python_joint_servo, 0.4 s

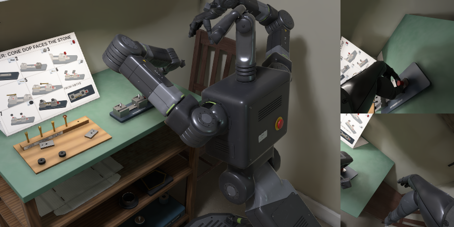R joints 133 59 -79 117 -88 98 -122, 431 -236 253, 0 0 -100, 100 0 0, 96, tips 15 -12 123, 21 106 124, 4 106 125, -13 107 122, -28 104 102. L joints 131 12 -117 108 76 -77 91, 499 32 47, 1 26 -97, -100 2 0, 4, tips 16 -33 124, 17 -58 125, 7 -45 63, -10 -43 56, -22 -42 51. Torso joints 182. Camera -457 897 810, 57 -61 -55, -72 -69 2
right.servo_j([2.323, 1.025, -1.381, 2.038, -1.534, 1.711, -2.130])
right.gripper.move(0.096)
right.move_thumb(0.015, -0.012, 0.123)
right.move_index(0.021, 0.106, 0.124)
right.move_middle(0.004, 0.106, 0.125)
right.move_ring(-0.013, 0.107, 0.122)
right.move_little(-0.028, 0.104, 0.102)
left.servo_j([2.278, 0.205, -2.037, 1.883, 1.320, -1.341, 1.585])
left.gripper.move(0.004)
left.move_thumb(0.016, -0.033, 0.124)
left.move_index(0.017, -0.058, 0.125)
left.move_middle(0.007, -0.045, 0.063)
left.move_ring(-0.010, -0.043, 0.056)
left.move_little(-0.022, -0.042, 0.051)
torso.move(0.182)

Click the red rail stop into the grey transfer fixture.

left.servo_j([2.275, 0.208, -2.040, 1.884, 1.315, -1.339, 1.585])
left.gripper.move(0.000)
left.move_thumb(0.018, -0.049, 0.119)
left.move_index(0.019, -0.042, 0.119)
left.move_little(-0.021, -0.042, 0.051)
